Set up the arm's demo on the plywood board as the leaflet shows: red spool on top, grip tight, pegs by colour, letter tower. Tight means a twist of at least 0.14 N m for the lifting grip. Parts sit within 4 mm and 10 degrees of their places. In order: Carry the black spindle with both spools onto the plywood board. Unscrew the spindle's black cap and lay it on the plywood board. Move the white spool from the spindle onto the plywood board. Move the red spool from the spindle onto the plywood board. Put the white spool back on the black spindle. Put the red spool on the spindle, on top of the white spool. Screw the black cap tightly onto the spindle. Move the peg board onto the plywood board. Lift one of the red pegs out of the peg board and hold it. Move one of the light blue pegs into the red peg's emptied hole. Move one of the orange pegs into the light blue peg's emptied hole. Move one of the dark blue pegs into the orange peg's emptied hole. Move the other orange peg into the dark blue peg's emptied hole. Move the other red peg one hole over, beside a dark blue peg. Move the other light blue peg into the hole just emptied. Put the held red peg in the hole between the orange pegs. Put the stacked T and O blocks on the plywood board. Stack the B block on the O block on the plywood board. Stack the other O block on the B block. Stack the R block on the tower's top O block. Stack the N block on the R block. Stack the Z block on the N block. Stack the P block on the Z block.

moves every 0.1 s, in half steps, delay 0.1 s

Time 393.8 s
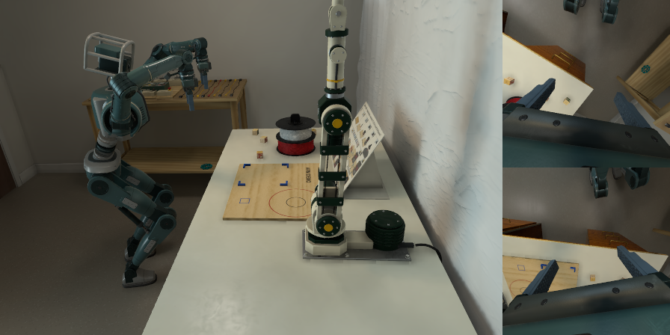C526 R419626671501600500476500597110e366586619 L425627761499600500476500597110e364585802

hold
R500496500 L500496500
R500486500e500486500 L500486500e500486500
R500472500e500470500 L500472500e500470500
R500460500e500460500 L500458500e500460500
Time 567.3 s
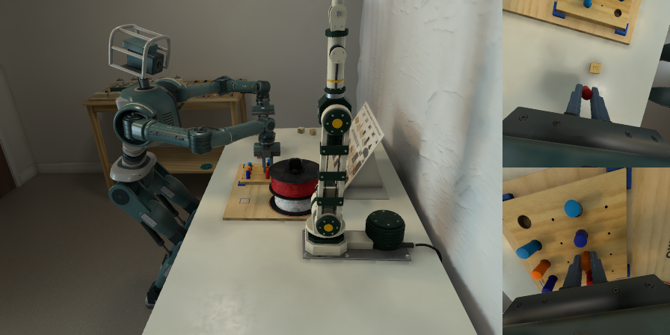C526 R503689621500600500599500490017e441632579 L500673694497594466401500510016e450628766

R500454500
R497446503
R486446518
R471454535
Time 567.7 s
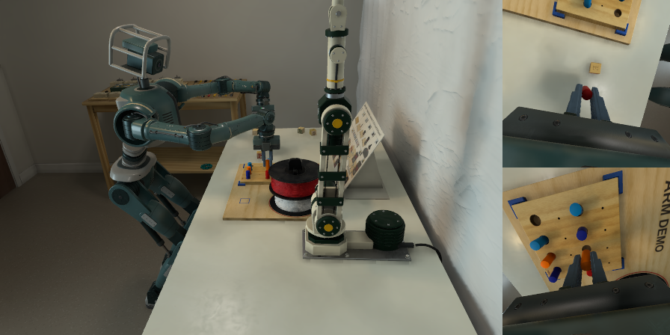C526 R502679622500600500599500490017e441627578 L500673694497594466401500510016e450628766

R455474555
R446492570
R443502573
R444508568
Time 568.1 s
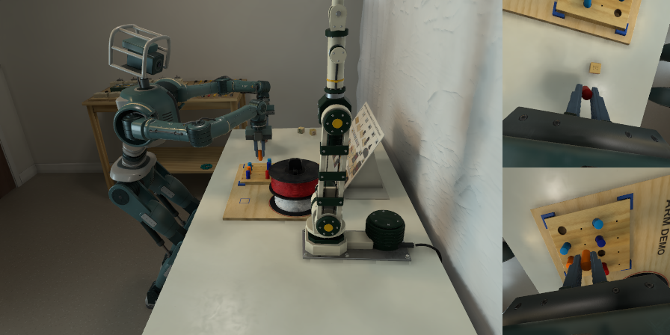C526 R492675634500600500599500490017e442626580 L500673694497594466401500510016e450628766

R462526548500500500500
R481546525
R494548510
R497540503
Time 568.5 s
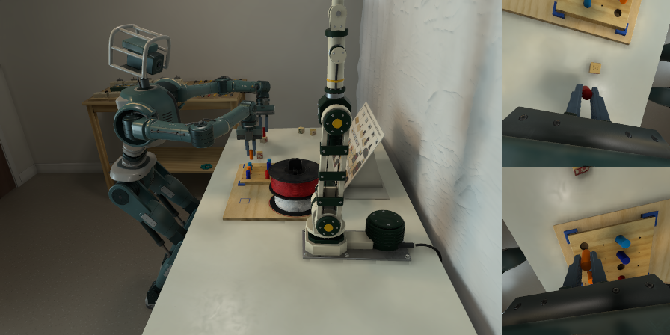C526 R485681643500600500599500490017e443630582 L500673694497594466401500510016e450628766

R500522500
hold
hold
hold
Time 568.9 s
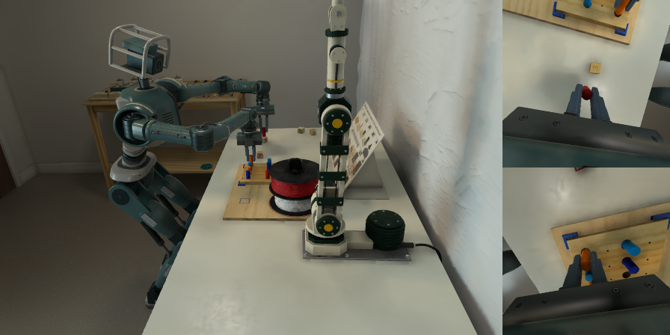C526 R485686643500600500599500490017e442631582 L500673694497594466401500510016e450628766

R500504498
R500508498
R498514498
R500518500
R500518500
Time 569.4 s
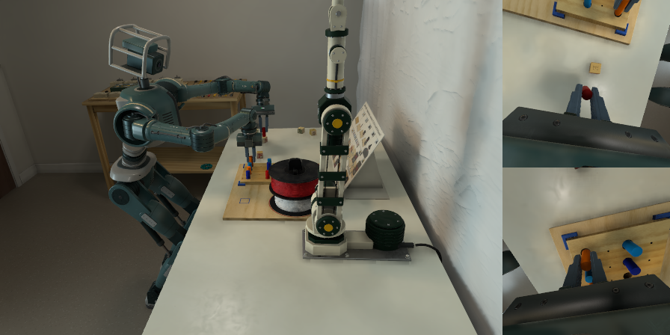C526 R484688643500600500599500490017e442632582 L500673694497594466401500510016e450628766

R500514500
R500508500
hold
hold
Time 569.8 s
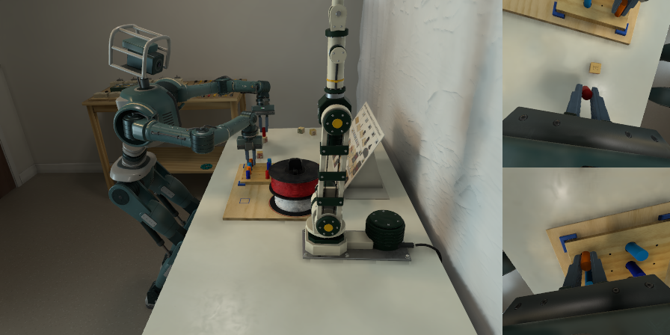C526 R484690643500600500599500490017e442633582 L500672694497594466401500510016e450628766

R500500500500500500519
hold
hold
hold
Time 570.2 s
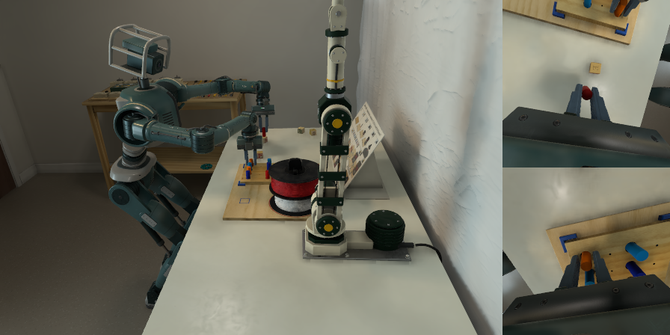C526 R484690643500600500599500490036e442633582 L500673694497594466401500510016e450628766

hold
hold
R500490500
R500470500
R504454491
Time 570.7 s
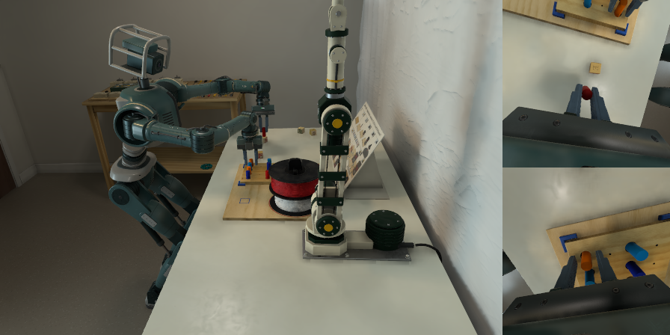C526 R484688643500600500599500490036e442632582 L500673694497594466401500510016e450628766

R513450475
R526462451
R537484430
R543496418
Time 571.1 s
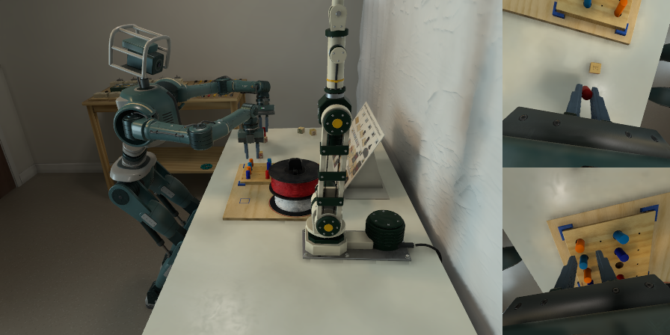C526 R488680635500600500599500490036e440628577 L500672694497594466401500510016e450628766

R544500416
R543502418
R538506426
R528518444
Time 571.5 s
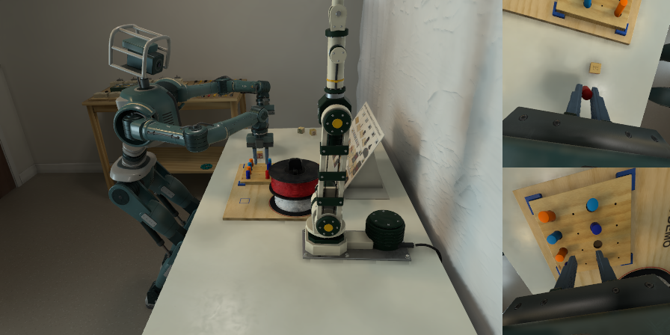C526 R499680615500600500599500490036e438628573 L500673694497594466401500510016e450628766

R517536467
R507544486
R502540498
R500528500
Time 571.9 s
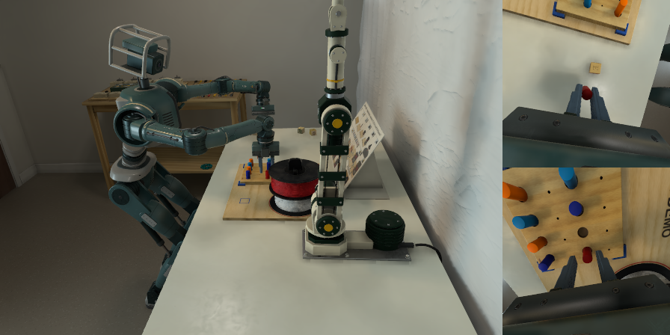C526 R501688611500600500599500490036e437632572 L500673694497594466401500510016e450628766

R500514500
hold
hold
hold
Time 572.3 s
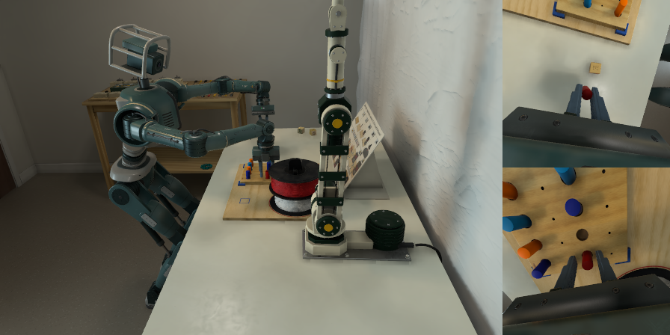C526 R501690611500600500599499490036e437633572 L500673694497594466401500510016e450628766

R502500502500500502464
hold
hold
hold
hold
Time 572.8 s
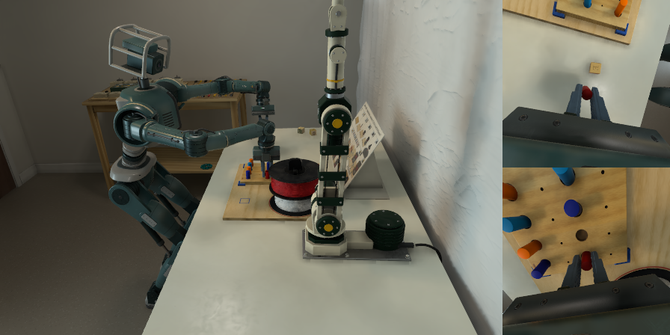C526 R502690611500600500599500490017e438633573 L500673694497594466401500510016e450628766

hold
hold
R500496500
R500484500
R500468500
